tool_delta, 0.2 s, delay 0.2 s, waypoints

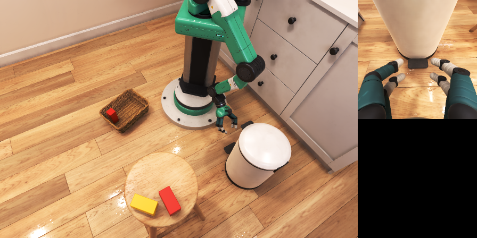R 325 1125 654, 37 67 -64, -87 0 -50, 56, tips 18 -36 147, 18 36 146, -18 36 146, -18 -36 146. Camera 1300, 2 84 54, 100 -2 0

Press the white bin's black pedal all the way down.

R472500525500500500499t500501499i500500500m500500500r500500500
